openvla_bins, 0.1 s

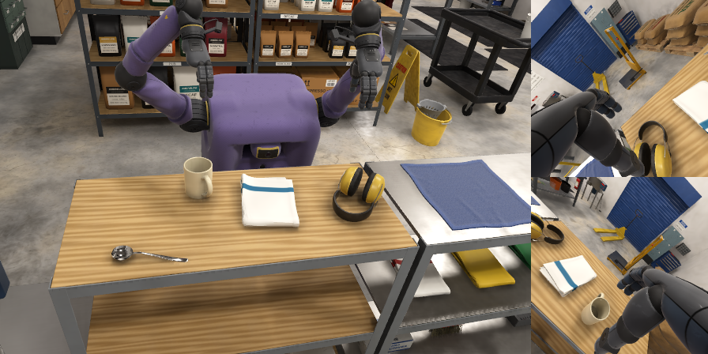R -169 -248 1092, -9 81 58, 30 57 -76, 79, tips 17 -6 105, 26 89 107, 7 89 107. L 243 -213 1055, -7 81 59, -16 -59 79, 79, tips 17 6 105, 26 -89 107, 7 -89 107. Camera 1743, 8 -81 -59

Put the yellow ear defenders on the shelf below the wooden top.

135 135 132 127 116 121 200 128 135 129 128 122 128 128 126 128 128 143 130 128 136 132 200 128 121 129 128 134 128 128 130 128
